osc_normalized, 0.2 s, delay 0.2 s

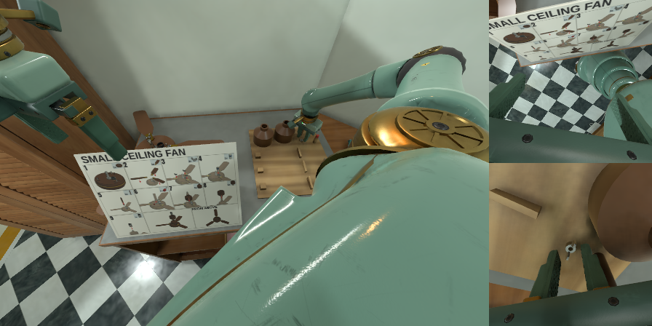R 290 -635 842, -2 -15 -99, 100 -8 0, 27. L 404 -4 1208, 0 0 -100, -89 -46 0, 110. Base. Head -46 54. Camera 106 -53 1395, 40 -42 -81, -72 -70 0

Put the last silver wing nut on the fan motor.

[0.000, -0.006, -0.017, 0.000, 0.000, 0.000, 0.50, 0.000, 0.000, 0.000, 0.000, 0.000, 0.000, -1.00, 0.000, 0.000, 0.000, 0.000, 0.000]
